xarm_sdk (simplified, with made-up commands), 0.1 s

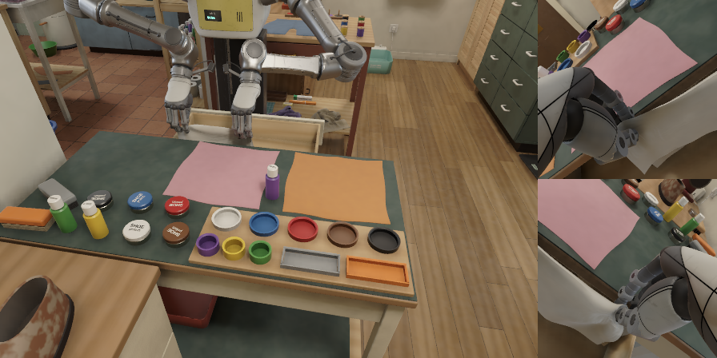R 608 -23 821, 3 -4 -100, 100 1 3, 0, tips 18 49 132, 27 62 135, 6 59 134, -11 56 132. L 614 165 820, 3 4 -100, -100 6 -3, 0, tips 19 -50 130, 24 -63 134, 6 -61 133, -11 -60 131. Base. Camera 1505 383 1376, -77 -12 -63, -15 99 0
right.set_servo_cartesian([608.3, -23.1, 820.6, 178.3, 2.2, 90.6])
right.set_gripper_position(0)
right.move_thumb(18.5, 48.9, 132.0)
right.move_index(26.6, 61.6, 135.0)
right.move_middle(5.6, 59.5, 134.4)
right.move_ring(-11.0, 55.8, 131.7)
left.set_servo_cartesian([613.6, 165.3, 820.4, -178.1, 2.1, -93.2])
left.set_gripper_position(0)
left.move_thumb(18.8, -50.2, 130.3)
left.move_index(24.2, -63.4, 134.4)
left.move_middle(6.0, -61.2, 133.5)
left.move_ring(-11.3, -60.0, 131.2)
base.move(0.0, 0.0, 0.0)

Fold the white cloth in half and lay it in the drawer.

right.set_servo_cartesian([600.8, -23.4, 805.4, 178.2, 2.1, 90.6])
right.move_thumb(20.4, 71.9, 120.0)
right.move_index(22.5, 45.1, 128.0)
right.move_middle(6.2, 53.0, 130.9)
left.set_servo_cartesian([605.1, 165.6, 804.9, -178.0, 2.2, -93.2])
left.move_thumb(19.8, -67.9, 121.3)
left.move_index(22.2, -48.4, 128.3)
left.move_middle(5.9, -56.4, 131.3)
base.move(0.1, 0.0, 0.0)
